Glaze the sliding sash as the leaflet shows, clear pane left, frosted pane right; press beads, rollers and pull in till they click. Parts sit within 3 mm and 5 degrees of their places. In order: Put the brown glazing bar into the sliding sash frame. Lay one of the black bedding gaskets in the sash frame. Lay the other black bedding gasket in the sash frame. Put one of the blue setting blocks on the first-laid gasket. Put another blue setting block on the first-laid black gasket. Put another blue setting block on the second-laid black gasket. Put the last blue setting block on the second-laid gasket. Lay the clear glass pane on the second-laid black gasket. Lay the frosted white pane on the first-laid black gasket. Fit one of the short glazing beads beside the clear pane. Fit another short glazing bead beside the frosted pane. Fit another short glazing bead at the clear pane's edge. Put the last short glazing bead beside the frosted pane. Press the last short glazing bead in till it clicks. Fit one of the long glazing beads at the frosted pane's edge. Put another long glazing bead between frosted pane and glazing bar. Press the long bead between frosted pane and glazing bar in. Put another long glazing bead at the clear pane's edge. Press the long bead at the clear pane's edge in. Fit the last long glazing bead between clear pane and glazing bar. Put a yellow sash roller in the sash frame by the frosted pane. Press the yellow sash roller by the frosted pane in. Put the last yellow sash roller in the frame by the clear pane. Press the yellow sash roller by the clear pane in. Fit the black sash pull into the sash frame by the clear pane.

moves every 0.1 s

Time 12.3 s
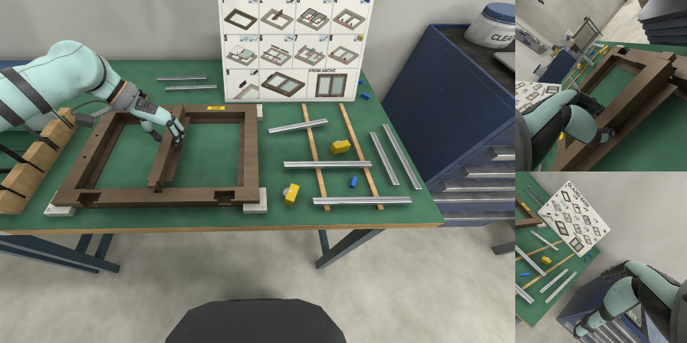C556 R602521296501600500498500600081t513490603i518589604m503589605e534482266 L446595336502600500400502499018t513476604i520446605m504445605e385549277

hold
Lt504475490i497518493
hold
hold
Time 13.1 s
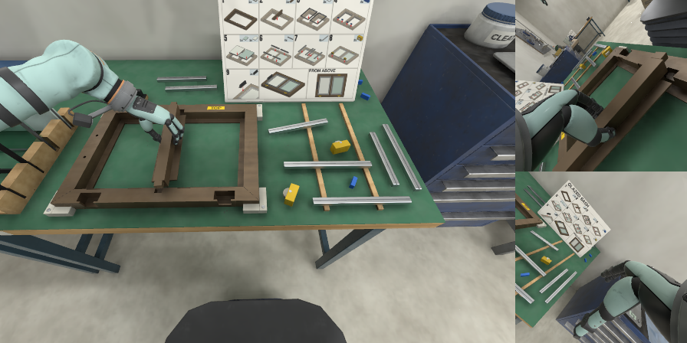C556 R602521296501600500498500600081t513490603i518589604m503589605e534482266 L446595336504600500400504497018t514477604i517446605m504446605e384549276

L500501501
L502499503
L502499501501500500500
L501501499502500501500
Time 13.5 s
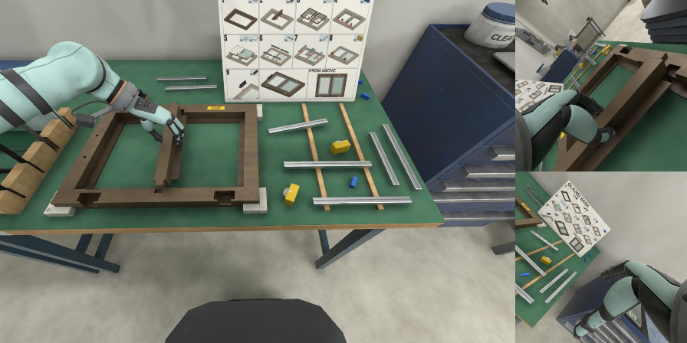C556 R602521296501600500498500600081t513490603i518589604m503589605e534482266 L446596337504600501400504497018t514477604i517446605m504446605e385550277

L501502498502500503500
L501502497501500505500e503495503
L501501498501500507500t501475490i499518493
L501500499501500507500
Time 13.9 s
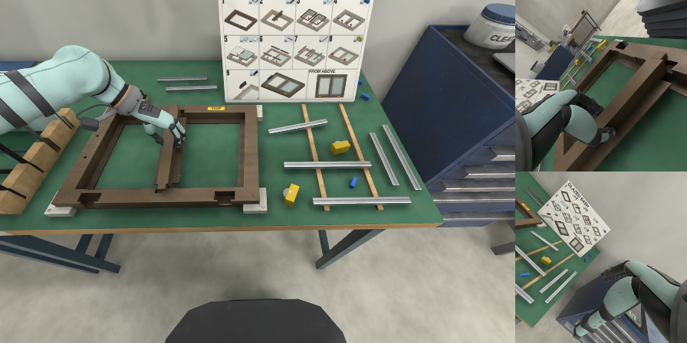C556 R602521296501600500498500600081t513490603i518589604m503589605e534482267 L446598337497600503400497497018t514477604i517446605m504446605e385548278

hold
hold
hold
L501499499499503501500
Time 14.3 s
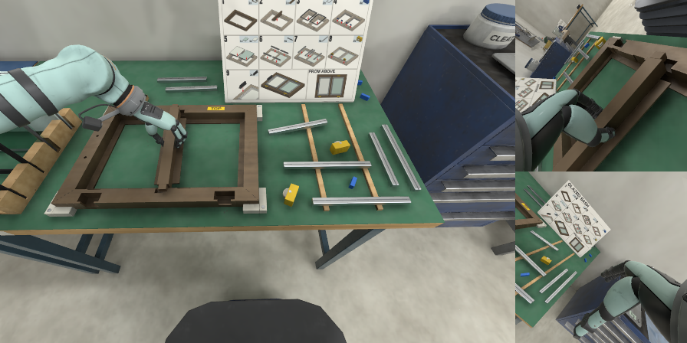C556 R602521296501600500498500600081t513490603i518589604m503589605e534482267 L446598337494600503400494497018t514476604i516446605m504446605e386548278

L501500499499505501500
L501501500499506501500
L500501499498505501500
L500501499499503501500t500475490
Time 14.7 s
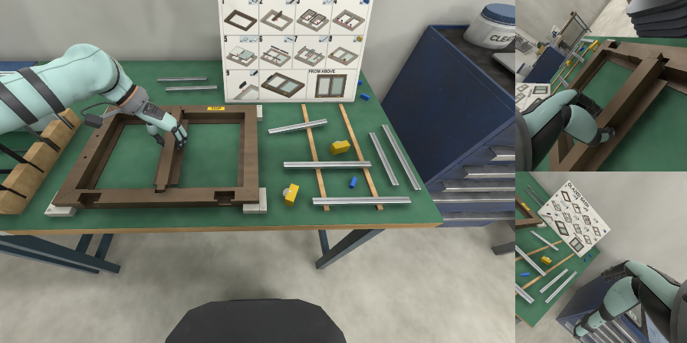C556 R602521296501600500498500600081t513490603i518589604m503589605e534482267 L446599337492600501400492506018t514476604i515446605m504446605e388549280

L501501499
L502501499
L502501499
L502502499500500498500
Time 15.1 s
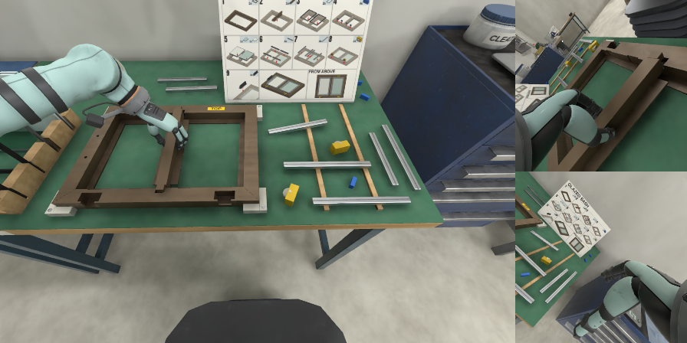C556 R602521296501600500498500600081t513490603i518589604m503589605e534482267 L446600337492600501401492506018t514477604i515446605m504447604e388549281

L501503499500500496500
L500504499500500496500t499475490i502516494m500506498
L500505499500500496500
L499505499500500497500
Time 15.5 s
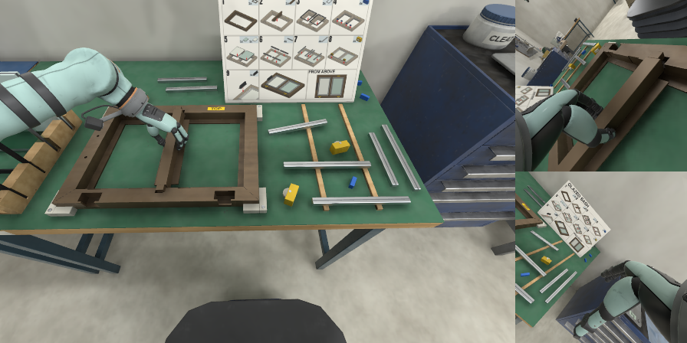C556 R602521296501600500498500600081t513490603i518589604m503589605e534482267 L446600337498600502400497506018t514478604i517447605m504448604e387551280

L498505499499500498500
L498507499499501498500
L499509499500501498500
L499510498t502474490i499517494
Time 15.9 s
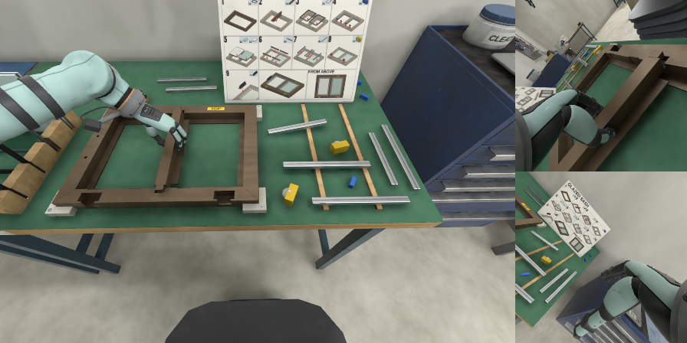C556 R602521297501600500498500600081t513490603i518589604m503589605e534482268 L446601338502600502400502506018t514478604i518447605m503447604e387552280

L499509499
hold
hold
L499505498
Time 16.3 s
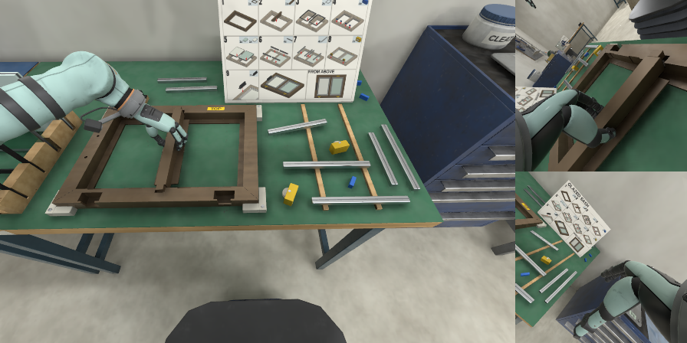C556 R602521297501600500498500600081t513490603i518589604m503589605e534482268 L446601338502600501400502506018t514478604i519447605m503447604e387552280

L499501498
L499497498
L499495498
hold
